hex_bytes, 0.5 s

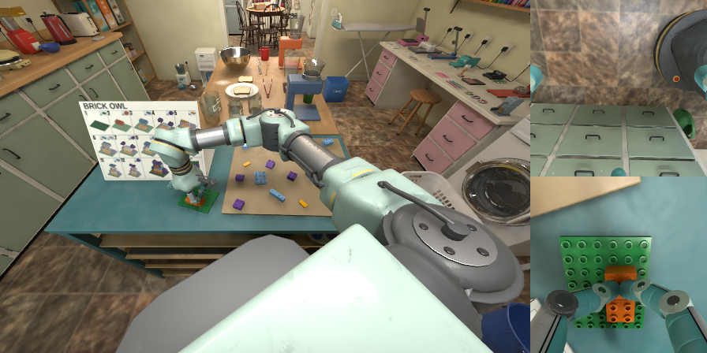R -241 532 350, 0 100 1, -73 1 -68, 68, tips 0 -7 147, 7 5 147, -95 55 130. L -539 342 -19, 0 100 0, 85 0 53, 142, tips 0 82 147, 71 -41 147, -71 -41 147. Base. Head -32 50. Camera 1436, 0 77 64, 100 0 0

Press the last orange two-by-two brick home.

7DA81771D80080080084E8008157EC800800800800800800806800802800800800000800800800800800800800800800800800800800800
